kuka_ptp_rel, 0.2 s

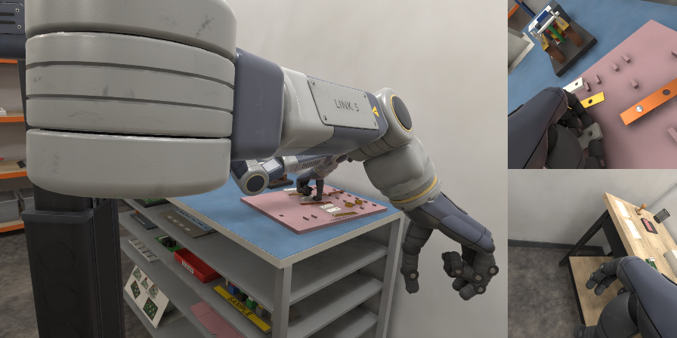R joints 65 97 -94 113 64 -60 58, 492 -241 175, 1 0 -100, 100 0 1, 49, tips 15 14 125, 24 79 126, 6 78 125, -10 40 66, -21 40 60. L joints 41 43 -21 58 -23 -104 94, 440 556 8, 0 0 -100, 58 -82 0, 8, tips 17 -30 106, 18 -63 107, 7 -43 74, -10 -41 65, -22 -40 59. Torso joints 619. Base. Camera 251 -658 428, -2 97 -25, 100 3 4

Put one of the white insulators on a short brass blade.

R: GRIP(49.2)
L: GRIP(0.0)
L: SET_thumb({thumb_x 0.5, thumb_y -2.1, thumb_z -0.6})
L: SET_index({index_x 0.5, index_y 1.7, index_z -0.6})
L: SET_middle({middle_x 0.0, middle_y 0.0, middle_z -1.6})
L: SET_ring({ring_x 0.0, ring_y 0.0, ring_z -1.5})
L: SET_little({little_x 1.1, little_y 0.1, little_z -1.5})
